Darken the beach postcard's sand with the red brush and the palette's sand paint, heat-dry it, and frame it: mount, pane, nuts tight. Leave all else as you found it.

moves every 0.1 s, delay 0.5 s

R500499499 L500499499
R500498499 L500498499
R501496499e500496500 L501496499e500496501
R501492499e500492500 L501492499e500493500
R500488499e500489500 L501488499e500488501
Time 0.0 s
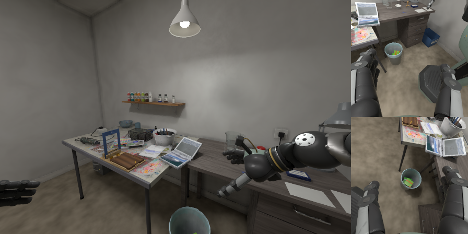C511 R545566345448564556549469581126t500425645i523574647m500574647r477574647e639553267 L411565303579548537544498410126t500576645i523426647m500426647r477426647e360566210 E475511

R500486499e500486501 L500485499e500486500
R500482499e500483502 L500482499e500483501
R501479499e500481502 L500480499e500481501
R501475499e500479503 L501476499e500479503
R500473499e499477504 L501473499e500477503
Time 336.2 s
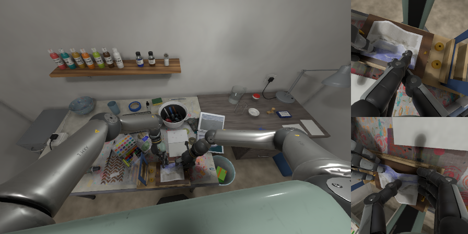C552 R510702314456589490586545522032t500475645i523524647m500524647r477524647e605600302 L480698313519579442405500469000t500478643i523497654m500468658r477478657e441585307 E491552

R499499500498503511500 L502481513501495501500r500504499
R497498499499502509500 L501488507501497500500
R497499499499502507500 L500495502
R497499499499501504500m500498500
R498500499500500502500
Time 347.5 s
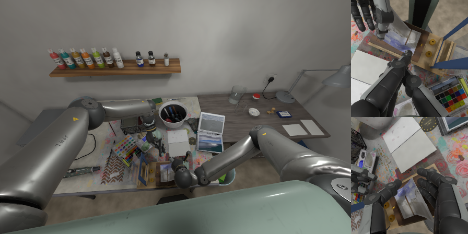C552 R505686314492581559589532469031t500475645i523524647m500524647r477523646e587606308 L475682325524581446408500460000t500478643i523497654m500468658r477491655e432575310 E491552

R499500498500499501500
R499501497499497501500
R499501497498496502500
R500501496498495503500
R499500496498494503500
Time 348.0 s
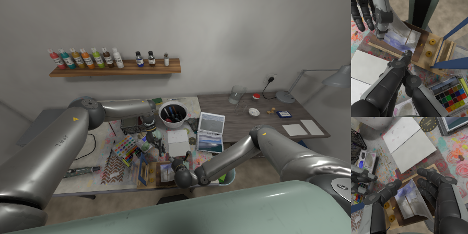C552 R505686314492580559589532469031t500475645i523524647m500524647r477524646e587606308 L475682325524581446408500460000t500478643i523497654m500468658r477491655e432575310 E491552

R499501496498494502500e515498492
R499501496498494502500e515498492
R499501497498494503500e515500490
R499501496498495503500
R499500495498494503500
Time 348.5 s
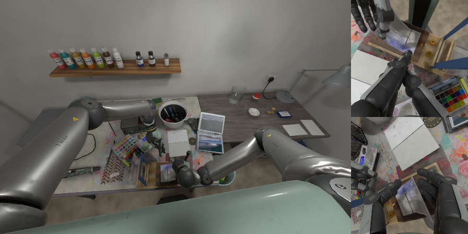C552 R505687314485582556590534474031t500475645i523524647m500524647r477524646e591606306 L475682325524581446408500460000t500478643i523497654m500468658r477491655e432575310 E491552

R499500495498494503500
R499501494498494502500
R499501494498494502500
R499501494498494503500
R500501495498494503500
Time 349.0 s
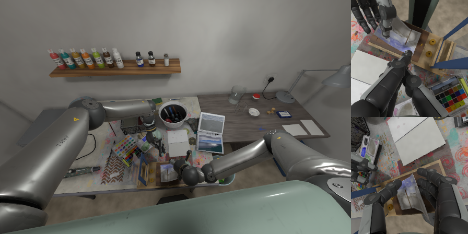C552 R504688312475583550591538483031t500475645i523524647m500524647r477524646e599605302 L475682325524581446408500460000t500478643i523497654m500468658r477491655e432575310 E491552

R500500495498494502500
R499500495498494502500
R499501495498494503500
R499501495498494503500
R499501495498494502500
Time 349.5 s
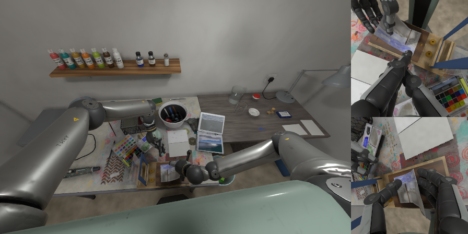C552 R504689310466584544591541491031t500475645i523524647m500524647r477524646e603604300 L475682325524581446408500460000t500478643i523497654m500468658r477491655e433575310 E491552

R499500496498494502500
R499500495498494502500
R499501495498494502500
R499501495498494502500
R499500495498495502500
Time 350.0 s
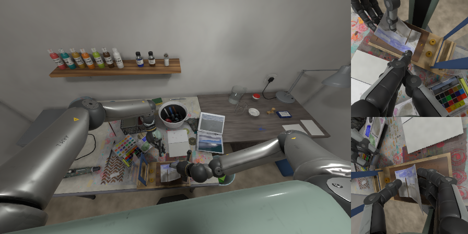C552 R503690307457583535589545501031t500475645i523524647m500524647r477524646e607600299 L475682325524581446408500460000t500478643i523497654m500468658r477491655e432575310 E491552

R499500496498496502500
hold
hold
hold
R500500499t500502500i500498500m500498500r500499500
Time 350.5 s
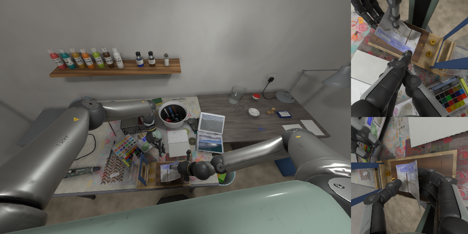C552 R503690305451583528587548508032t500475645i523524647m500524647r477524646e609598300 L475682325524581446408500460000t500478643i523497654m500468658r477491655e432575310 E491552

R502501500t500504500i500495500m500495500r500496500
R504502500t500506500i500495500m500495500
R504502499t500507500i500494500m500494500r500495500
R504502499i500494500m500495500r500493500
R505502499t500506500i500494500m500495500r500496500
R504502499t500505500i500494500m500494500r500495500
R503501500t500505500i500494500m500494500r500496501
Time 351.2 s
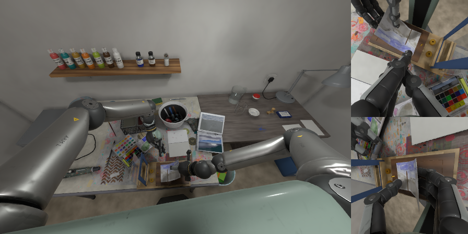C552 R503691305450583525586550509029t500476645i523523647m500523647r477523646e610597300 L475682325524581446408500460000t500478643i523497654m500468658r477491655e432575310 E491552

Rt500505500i500494500m500494500r500496501
Rt500505500i500494500m500494500r500495500
Rt500505500i500493500m500494500r500493500
Rt500505499i500494499m500494499r500494499
Rt500505499i500496499r500494499
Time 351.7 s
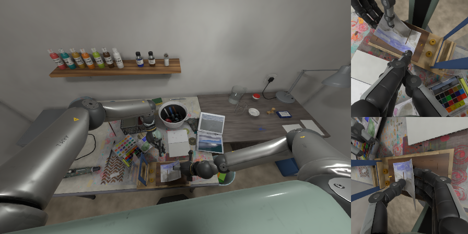C552 R506692305450583525586550509011t500485645i523514647m500514647r477515646e612597298 L475682325524581446408500460000t500478643i523497654m500468658r477491655e432575310 E491552

Rt500504498r500498499
Rt500509495i500495497m500495497r500497498
Rt500514492i500492496m500492496r500494497
Rt500514493m500491496r500494497
Rm500490496r500494497
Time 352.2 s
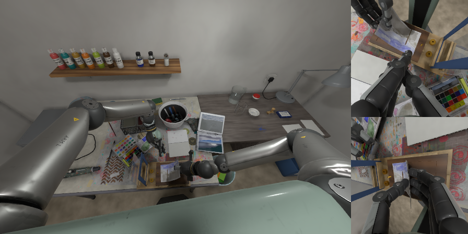C552 R506692305450583525586550509000t500491645i523506647m500507647r477507647e612597298 L475682325524581446408500460000t500478643i523497654m500468658r477491655e432575310 E491552

Ri500496498
R499498498
R498497498
R498495498
R498494499
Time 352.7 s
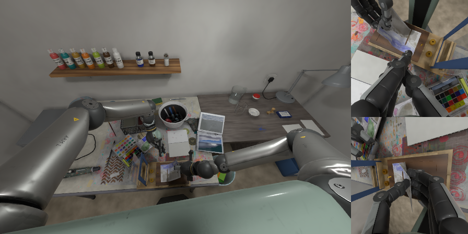C552 R506692305450583525586550509000t500493644i523503645m500507646r477506646e612597298 L475682325524581446408500460000t500478643i523497654m500468658r477491655e432575310 E491552

R498493499
R497493499
R497493498500501500500
R497493498
R497494497500501500500
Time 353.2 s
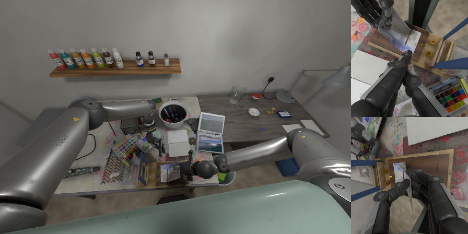C552 R506691305450583525586550509000t500493644i523503645m500506647r477506646e612597299 L475682325524581446408500460000t500478643i523497654m500468658r477491655e432575310 E491552

R496494497500501500500
R496494497500502500500
R497494497i500497499m500489495r500493497
R497496497
R498496498500501500500
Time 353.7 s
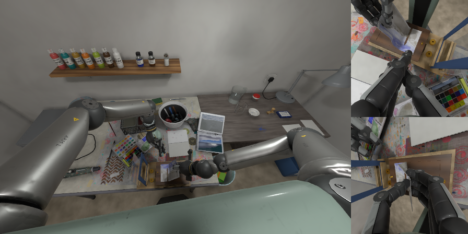C552 R504688305450583526586550508000t500494644i523503645m500507647r477506646e612596299 L475682325524581446408500460000t500478643i523497654m500468658r477491655e432575310 E491552

hold
hold
R499499498
hold
hold
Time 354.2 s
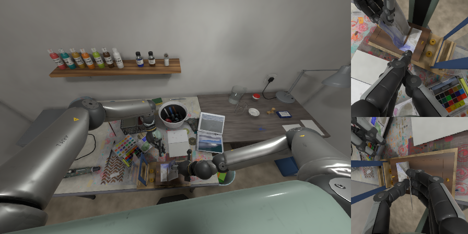C552 R503686304451583527587550507000t500493644i523502646m500506647r477507646e611597300 L475682325524581446408500460000t500478643i523497654m500468658r477491655e432575310 E491552

hold
R500500499
R501501500500499500500i500498500r500491496
R502502500
R503502501500498500500
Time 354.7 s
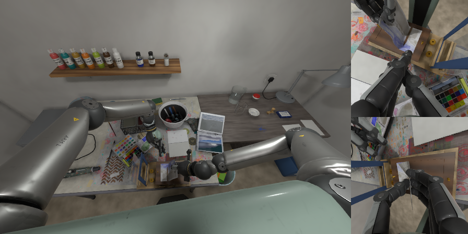C552 R502686304451583527587550506000t500493644i523502646m500506647r477507646e611597300 L475682325524581446408500460000t500478643i523497654m500468658r477491655e432575310 E491552

R503503500
R503503500500499500500
R503503499
R502503499
R502503499
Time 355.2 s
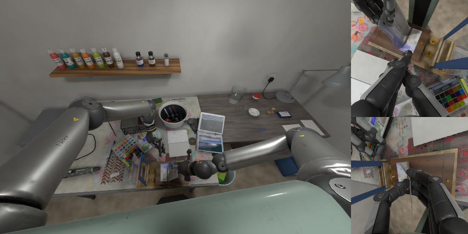C552 R503687304450583526587550508000t500494644i523503646m500507647r477506646e611596299 L475682325524581446408500460000t500478643i523497654m500468658r477491655e432575310 E491552

R502503499
R502503499
R502503499
R502503499
R501503499
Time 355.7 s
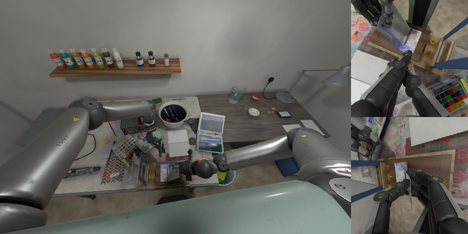C552 R505689305450583526586549509000t500494644i523503647m500506647r477506646e612596299 L475682325524581446408500460000t500478643i523497654m500468658r477491655e432575310 E491552

R501502499
R501501499
hold
hold
hold
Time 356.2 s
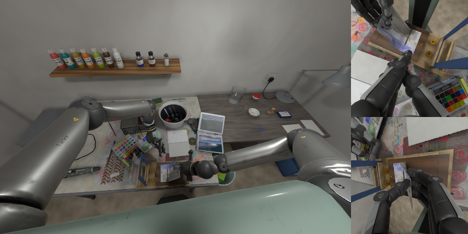C552 R506691305450583526586549509000t500494644i523503647m500506647r477506646e612597298 L475682325524581446408500460000t500478643i523497654m500468658r477491655e432575310 E491552

Rt500512494i500496498m500488494r500493497 L498502494501506500500
L497505488503513500500
L497507484505519501500
L497508481506523501500
L496509480506525501500
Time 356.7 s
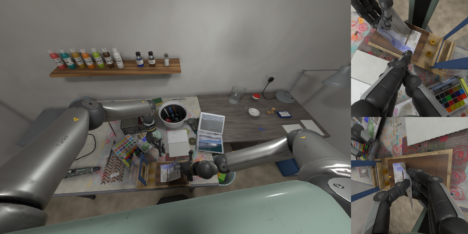C552 R506692305450583526586550509000t500494644i523503647m500506647r477506646e612597298 L475682325524581446408500460000t500478643i523497654m500468658r477491655e432575310 E491552

L495509480506524501500e507502501
L496511480505520501500e504506499
L496513482503515500500
L497514483502509500500
L497515485e498514496
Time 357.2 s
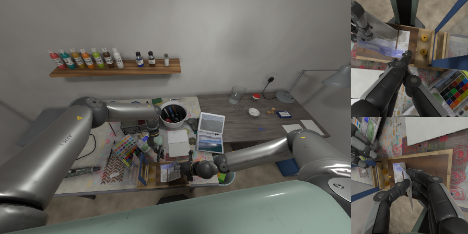C552 R506692305450583526586550509000t500493644i523503646m500506646r477505646e612597298 L474687317504586449400501495000t500478643i523497654m500468658r477491655e436572311 E491552

L498515487e496519494
L498513491
L499509495
L499506498
hold
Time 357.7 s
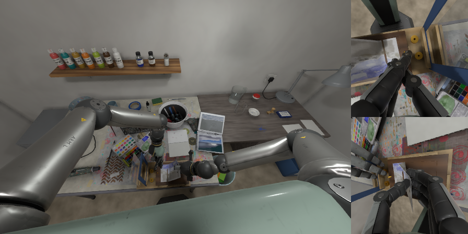C552 R506692305450583526586550509000t500493644i523503646m500506646r477505646e612597298 L472694308491588454402500518000t500478643i523497654m500468658r477491655e436577310 E491552

L500500499
hold
hold
L499500499
L499502499
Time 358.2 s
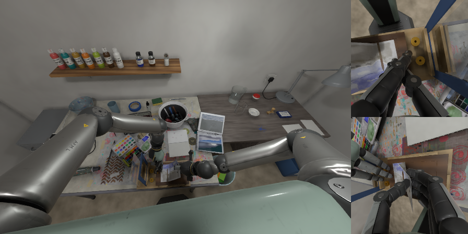C552 R506692305450583526586550509000t500493644i523503646m500506646r477505646e612597298 L471699306491588454402500518000t500478643i523497654m500468658r477491655e436581308 E491552

L499503498
L500503499
L499504499
L499505499
L498506499r500499500
L498507499
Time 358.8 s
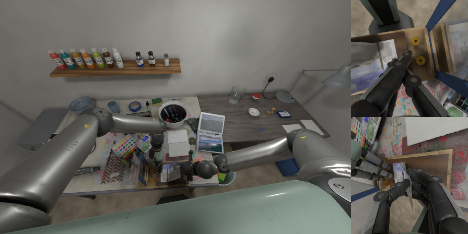C552 R506692305450583526586550509000t500493644i523503646m500506646r477505646e612597298 L471700306492588454402500518000t500478643i523497654m500468658r477491655e437582308 E491552

Lr500499501
Lr500499501
L496507500r500497501
Lr500494501
Lr500494502
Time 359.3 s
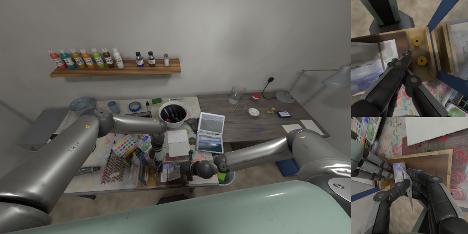C552 R506692306450583526586550509000t500493644i523503646m500506646r477505646e611597299 L472700307492588454402501518000t500478643i523497654m500468658r477494654e437582309 E491552

R499498499 Lr500493502
R498497499 Lr500493502
R498496499 Lr500494501
R498495499 Lr500493501
R498494499
R498495499 Lr500491502
R497496500 Lr500492502
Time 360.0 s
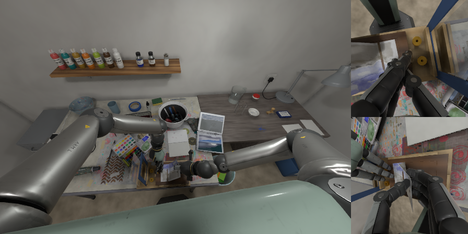C552 R506692306450583526586550509000t500493644i523503646m500506646r477505646e611597299 L472700307492589454402501518000t500478643i523497654m500468658r477494655e436582309 E491552

R497496500
R497496500 Lr500490502
R498497500
R498497500 Lr500489502
R497497500
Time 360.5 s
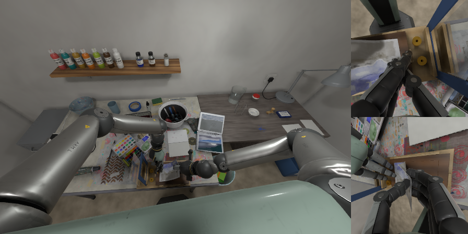C551 R505690306450583526586550509000t500493644i523503646m500506646r477505645e611597300 L472700307492589454402501518000t500478643i523497654m500468658r477493655e436582309 E491552

R497497499
R497497499
R497497500
R497497500
R498497500
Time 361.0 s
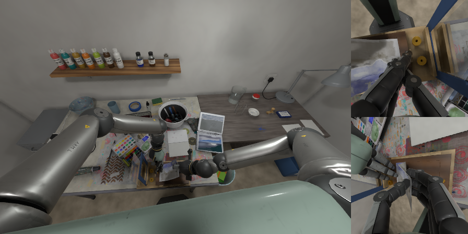C552 R504688306450583526586550509000t500493644i523503646m500506646r477504645e611596300 L472700307492589454402501518000t500478643i523497654m500468658r477493655e436582309 E491552

hold
R499499500
hold
hold
hold
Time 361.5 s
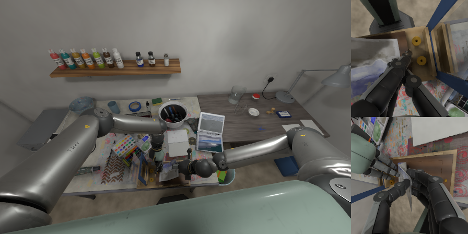C552 R503686306450583526586550509000t500493644i523503646m500506646r477504645e611596301 L472700307492589454402501518000t500478643i523497654m500468658r477492655e436582309 E491552

R500501499
R501502499
R501503499 Lr500489503
R501504499500501500500t500511495m500487494r500495498
R502504498 Lr500488503
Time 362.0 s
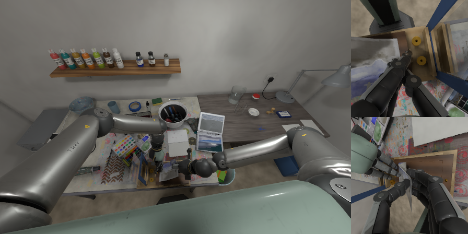C552 R503686306450583526586550509000t500493644i523503646m500506646r477504645e611596301 L472700307492589454402501518000t500478643i523497654m500468658r477492655e436582309 E491552

R502503498500501500500
R502503499500501500500 Lr500487502
R502504499500502500500 Lr500485502
R502504499 Lr500486502
R501505498
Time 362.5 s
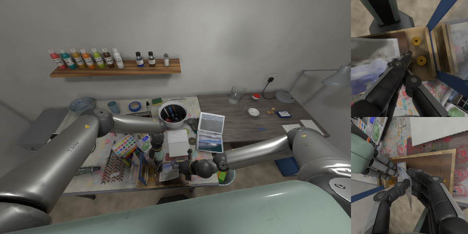C552 R504688305450583526586550508000t500493644i523503646m500506646r477505645e612596300 L472700307492589454402501518000t500478643i523497654m500468658r477493655e436582309 E491552

R501505499
R501504499500501500500 Lr500485502
R501503499
R501503499
Lr500484502
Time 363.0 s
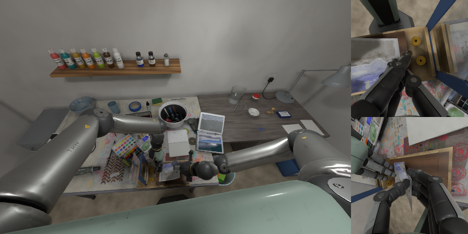C552 R506690305451583527587550506000t500493644i523503646m500506646r477504645e612597298 L471700307492589454402501518000t500478643i523497654m500468658r477492656e436582309 E491552

hold
hold
R500499501 Lr500483502
R501499502501498500500
R502500502
